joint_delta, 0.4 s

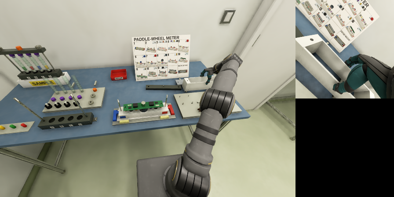R joints 29 41 -18 55 40 60 -53, 564 -302 73, 0 0 -100, 100 1 0, 53, tips 12 7 104, 20 72 105, 5 73 105. Torso joints 408. Base. Head -7 47. Camera 19 148 530, 68 -8 -73, -12 -99 0

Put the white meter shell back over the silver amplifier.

R504492490419482575551485t501522497i499489499m500489498 B500500500
